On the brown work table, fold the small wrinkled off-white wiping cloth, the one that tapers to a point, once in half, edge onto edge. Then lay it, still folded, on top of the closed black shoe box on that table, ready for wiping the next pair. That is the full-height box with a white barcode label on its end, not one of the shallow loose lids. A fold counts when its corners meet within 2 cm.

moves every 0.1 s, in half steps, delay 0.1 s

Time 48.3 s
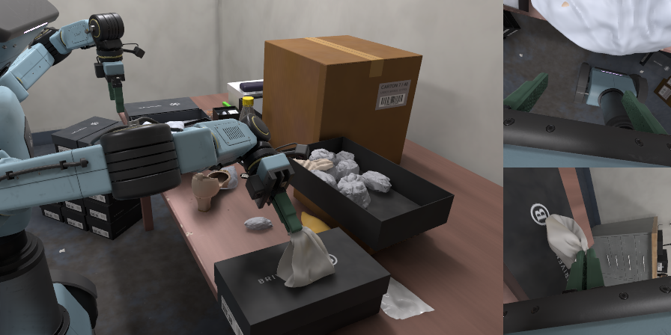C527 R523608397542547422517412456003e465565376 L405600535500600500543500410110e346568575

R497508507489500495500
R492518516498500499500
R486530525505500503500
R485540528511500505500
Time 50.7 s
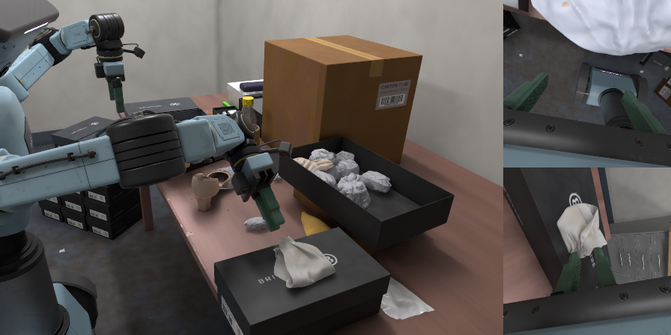C527 R515614410541560432522421443025e465564381 L405600535500600499543499410110e346568575

R480458500532494506504e479470444
R479458502532492506500e477472445
R479460502529492504500
R485470500522494504500
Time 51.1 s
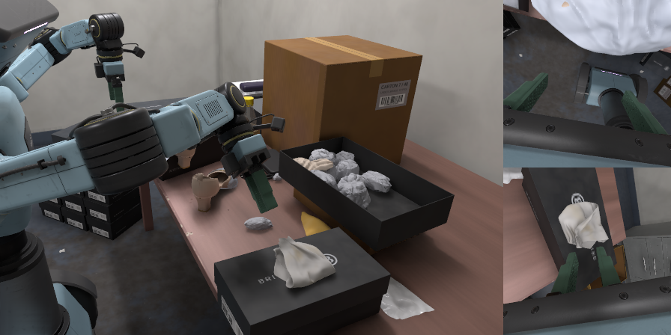C527 R511604410543576451528437427029e461558369 L405600535500600499543499410110e346568575

R491478500516498503500
R494488499508500502500
R498496499
R500500500500500500500
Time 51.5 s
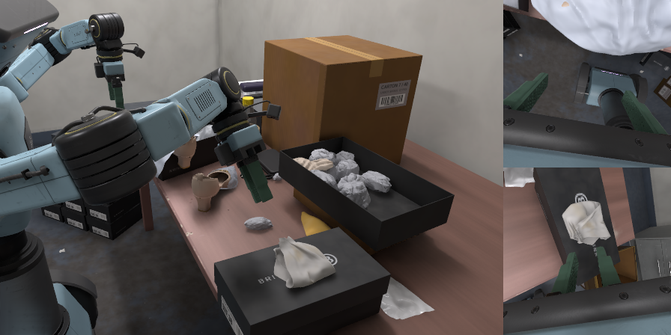C527 R509600410542581459530445422029e458557362 L405600535500600499543499410110e346568575

hold
R501502498502500501513
R507508494506498505500
R514514489513498510516
R524524480521496516500
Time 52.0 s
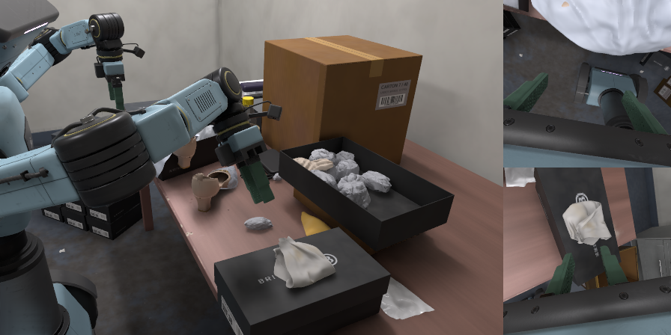C527 R509601409541582461532447421042e458558361 L405600535500600499543499410110e346568575

R530528474526494521507
R532530473529494524500
R531530475529494524508
R532530473529494524500
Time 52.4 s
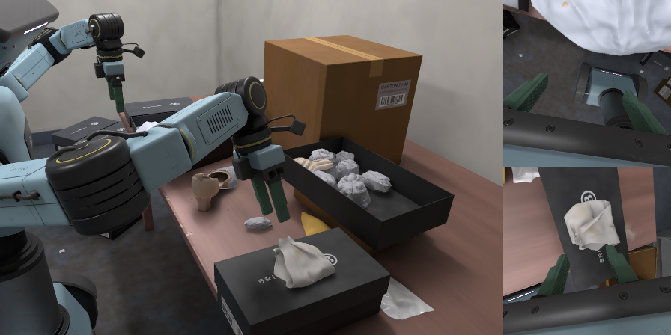C527 R515606404529593479541468415055e457563354 L405600535500600500543499410110e346568575

R530530472528494521500
R525532479525496518500
R521538483521496516500
R512548492513498510500
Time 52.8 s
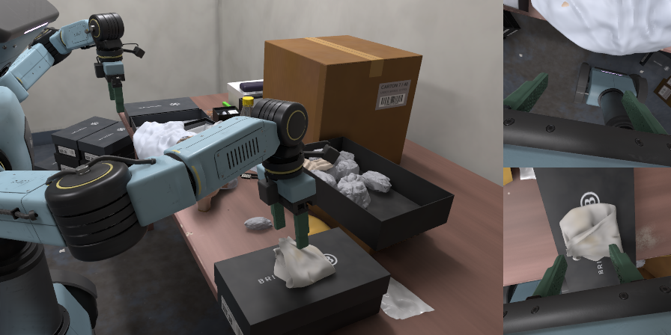C527 R522613399514599500548493413063e458569351 L405600535500600500543499410110e346568575

R503554499
R499544502
R499532502
R498522504
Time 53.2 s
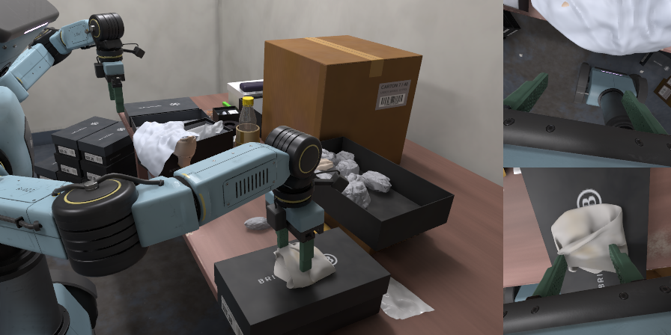C527 R523623398509599506549501413063e458574350 L405600535500600500543499410110e346568575

R497514501
R500508500
R500506500
hold
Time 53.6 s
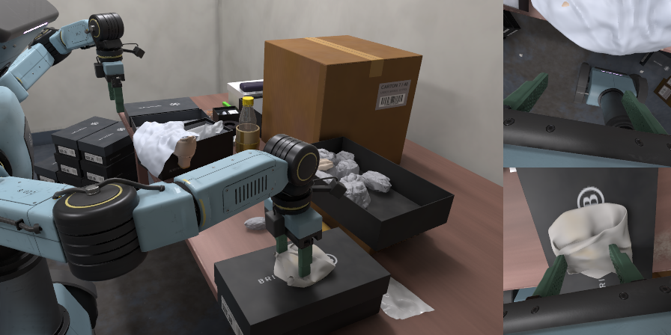C527 R523626399509599506549501413063e458575350 L405600535500600500543499410110e346568575

hold
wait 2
R500490500
R499472497499500502500
R495446497500500500500e494474499
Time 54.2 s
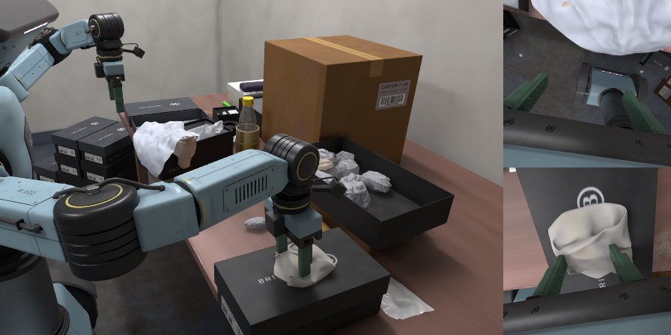C527 R523626398509599505549500413063e458575350 L405600535500600500543500410110e346568575

R486428496502500496500
R476426491506500487500
R466434487512500479500
R458436485515498476500
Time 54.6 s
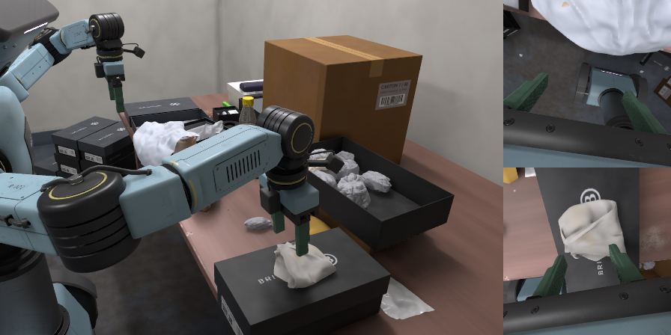C527 R520612397513599507549500413063e455570346 L405600535500600499543499410110e346568575

R457440484514500478500
R466454487510500483500
R477468492508500488500
R488484497
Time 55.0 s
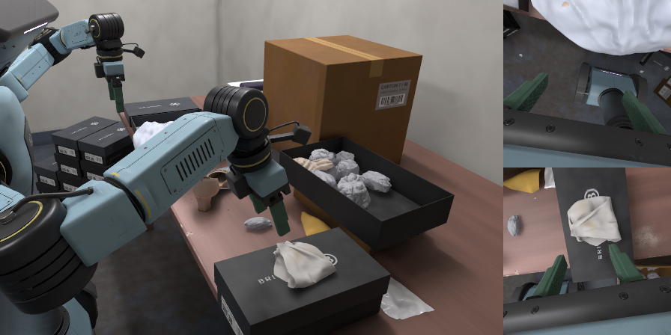C527 R511600394530594517549500413063e446572334 L405600535500600499543499410110e346568575

R496494498501500498500
hold
hold
R506516511497498507485
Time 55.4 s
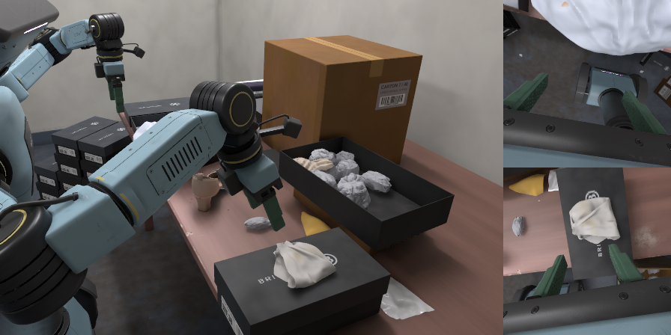C527 R510597393533593518549500413063e444573332 L405600535500600499543499410110e346568575

R512534526491498514467
R521554540488498521500
R524566548484496526480e549480571
R523570546484496526500
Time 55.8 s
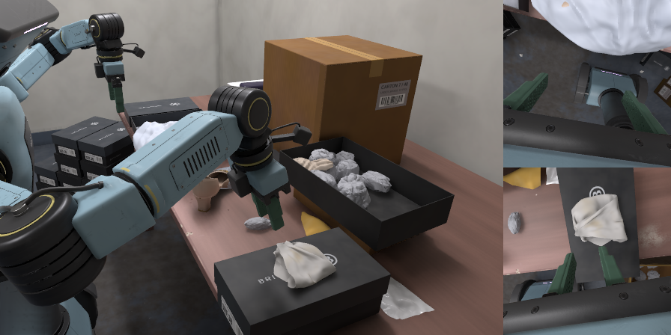C527 R512604399523596514550500414030e450571339 L405600535500600500543500410110e346568575

R520566538486498522500
R511554523491500514500
R505542513
R500536504
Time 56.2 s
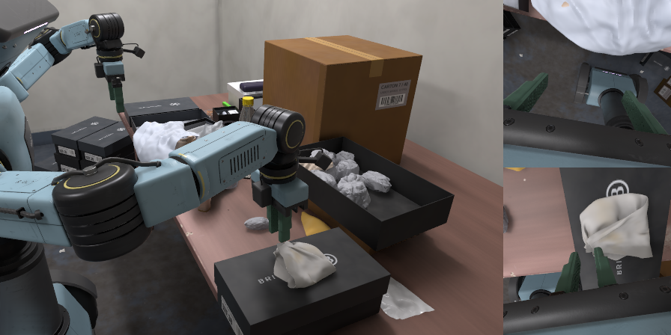C527 R517618407507600504552500414022e459570353 L406600535500600500543500410110e346568575

R499536502
R498530499
R500520500
R500510500
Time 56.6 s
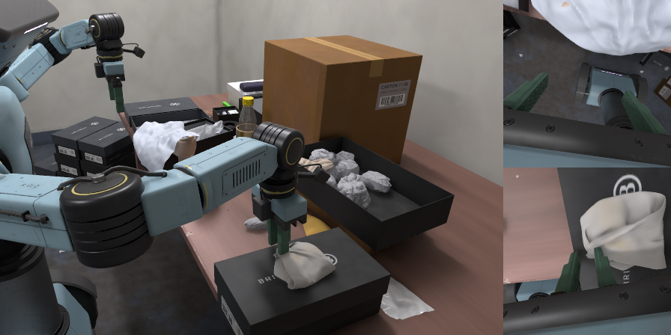C527 R517626408507600504552500414022e459573353 L405600535500600500543500410110e346568575

hold
hold
R503502497500498500492
R505504494501498498500
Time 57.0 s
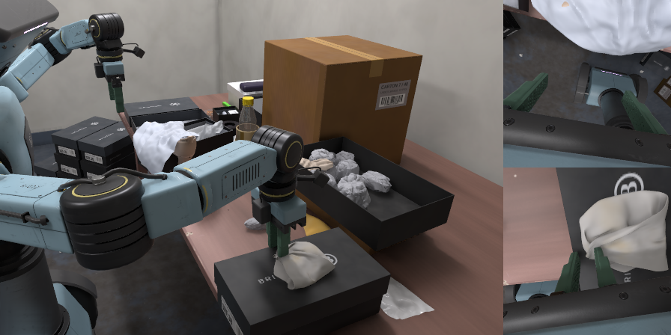C527 R517627408507600504552500415022e459573353 L405600535500600499543499410110e346568575

R506504492
R504504491
hold
R502504496
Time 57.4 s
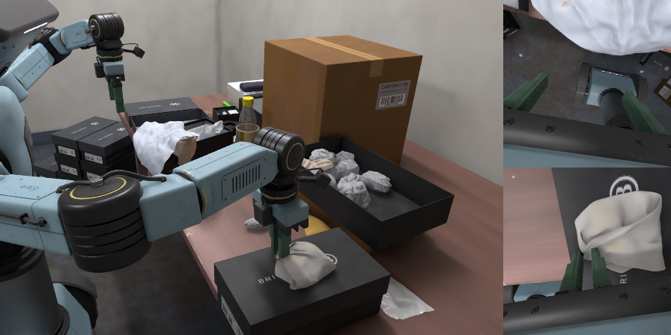C527 R518627406508600505553500415014e459574352 L405600535500600499543499410110e346568575

R501504498500500500493
R501504498500500500493
R500504500501500503495
hold
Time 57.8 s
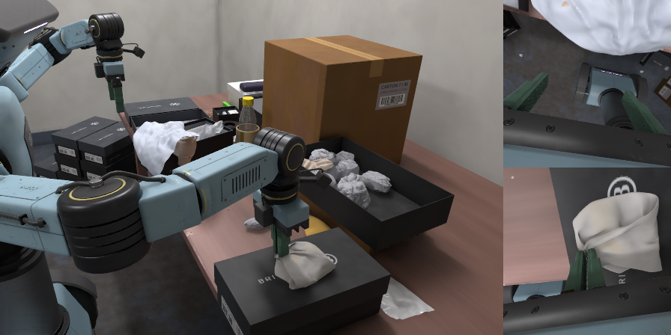C527 R518627406508600505553500415005e459574352 L405600535500600500543499410110e346568575

hold
R500504500500500500500
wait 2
R497504503498500499515
R496504505498502499500
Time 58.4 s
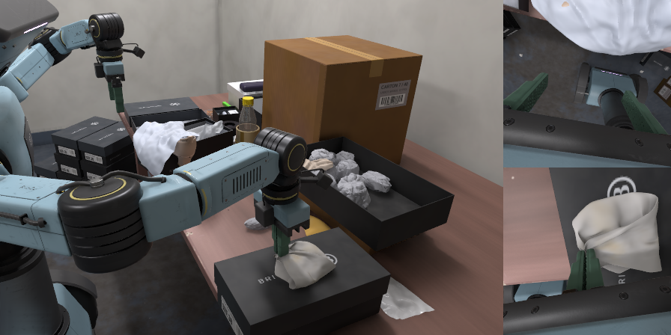C527 R518626406508600505552500415002e459574352 L405600535500600500543499410110e346568575

R495502506
R496500505
R497494505
R498486504
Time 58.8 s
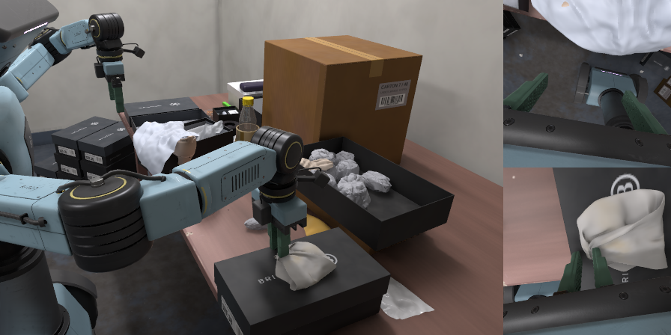C527 R517626407508600504552499414017e459574352 L405600535500600500543500410110e346568575

R499472502
R499460497500500500504
R495446491501500498500
R490436482505500494515
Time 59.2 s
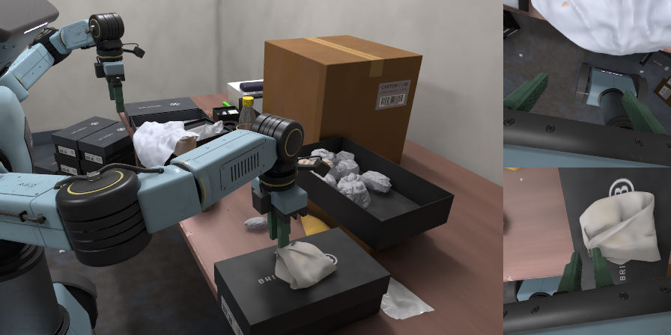C527 R517620407508600504552499414021e459572352 L405600535500600499543499410110e346568575

R487436472509502486500
R483442466512504479512e460494440
R479444460515504476500
R477446459514502478505
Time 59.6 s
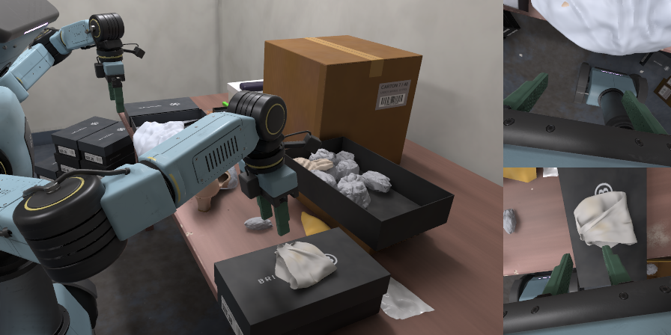C527 R513606400521597511550499413045e453569343 L405600535500600499543499410110e346568575

R483456466512502483500
R489470477508502488500
R494484489
R499494497501500498500
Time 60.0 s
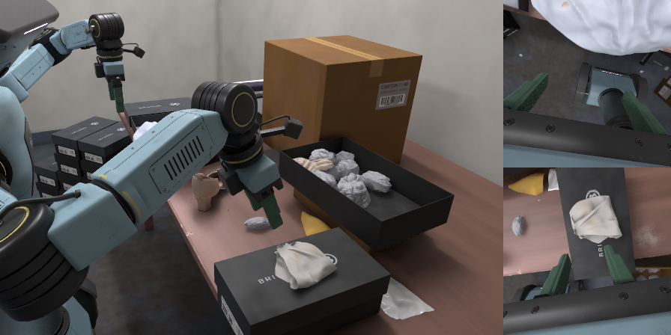C527 R510598394532593518549500413050e444572333 L405600535500600499543499410110e346568575

R500500500
hold
hold
hold
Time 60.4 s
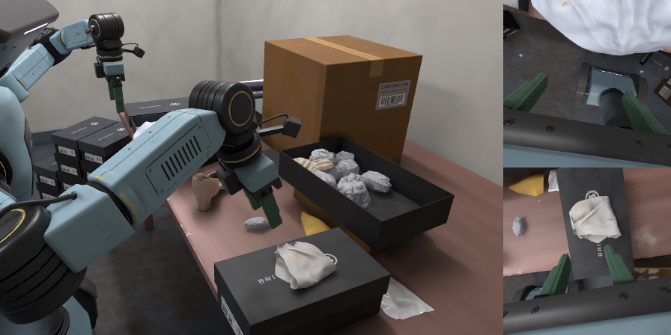C527 R510597394533593518549500413050e444573332 L405600535500600500543500410110e346568575

hold
hold
hold
hold
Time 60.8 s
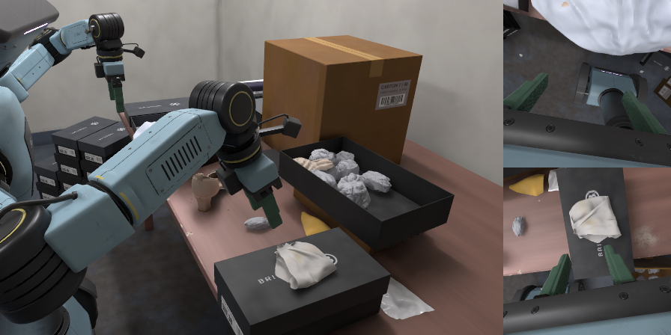C527 R510597394533593518549500413050e444573332 L405600535500600500543500410110e346568575

hold
hold
hold
hold
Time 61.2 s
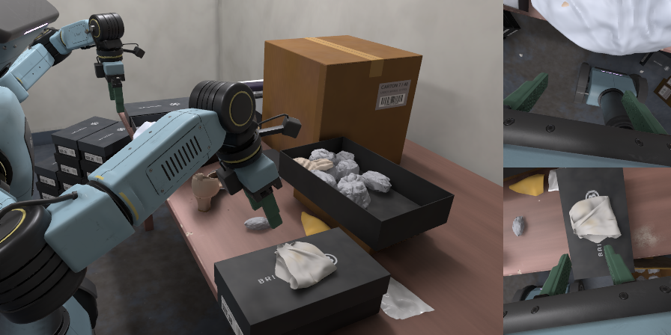C527 R510597394533593518549500413050e444573332 L405600535500600500543500410110e346568575

done
